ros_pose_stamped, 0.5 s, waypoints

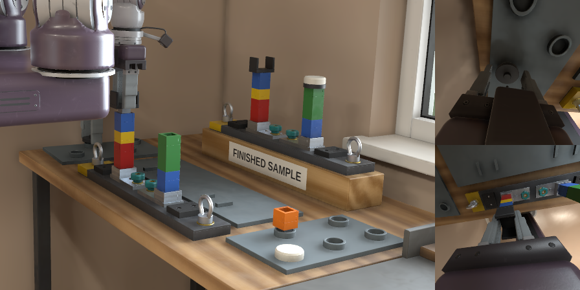R 306 114 191, -2 0 -100, -1 -100 0, 32. L 393 471 37, 0 -1 -100, -9 -100 1, 66. Base. Camera -398 -1258 448, 56 80 -22, 83 -56 4
right_pose: {position: {x: 0.3059, y: 0.1141, z: 0.1914}, orientation: {x: -1.000, y: 0.007, z: 0.012, w: 0.000}}
right_gripper: {position: 0.0316}
left_pose: {position: {x: 0.3930, y: 0.4710, z: 0.0367}, orientation: {x: 0.999, y: -0.045, z: 0.000, w: 0.003}}
left_gripper: {position: 0.0658}
base: {forward: 0.0000, left: 0.0000, turn_left: 0.000}

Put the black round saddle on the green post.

right_pose: {position: {x: 0.3058, y: 0.1136, z: 0.1803}, orientation: {x: -1.000, y: 0.008, z: 0.009, w: -0.001}}
right_gripper: {position: 0.0466}
left_pose: {position: {x: 0.3932, y: 0.4711, z: 0.0354}, orientation: {x: 0.999, y: -0.045, z: 0.000, w: 0.002}}
left_gripper: {position: 0.0393}
base: {forward: 0.0000, left: 0.0001, turn_left: 0.000}
